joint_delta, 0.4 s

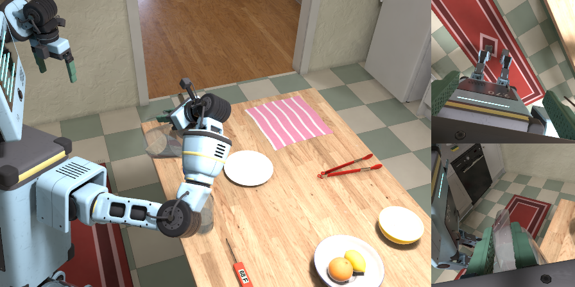R joints -2 96 57 94 -24 95 131, 333 -383 1359, 10 86 -51, 99 -12 0, 22. L joints 158 3 -80 68 -42 115 -98, 298 -25 1428, 0 0 -100, 0 -100 0, 110. Torso joints 480. Camera -526 -961 2188, 67 31 -68, 43 -90 1

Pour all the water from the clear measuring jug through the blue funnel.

R501479499484530494490478 L500501500501500500500500
